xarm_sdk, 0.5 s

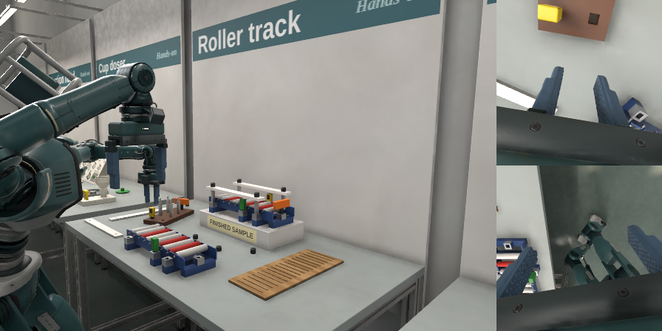R 358 -360 340, 0 0 -100, -73 -68 0, 110. L 351 406 120, 0 0 -100, 77 -64 0, 38. Base. Camera 415 -1147 468, 22 97 -13, 97 -22 1
right.set_servo_cartesian([358.3, -360.2, 340.4, -180.0, 0.0, -47.0])
right.set_gripper_position(850)
left.set_servo_cartesian([351.1, 406.3, 120.5, -179.8, 0.2, 50.2])
left.set_gripper_position(294)
base.move(0.0, 0.0, 0.0)

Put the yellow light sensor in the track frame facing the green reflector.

right.set_servo_cartesian([358.5, -360.3, 340.2, -180.0, 0.0, -47.0])
left.set_servo_cartesian([345.9, 480.3, 99.3, -179.6, 0.0, 53.6])
base.move(0.1, -0.2, 0.0)
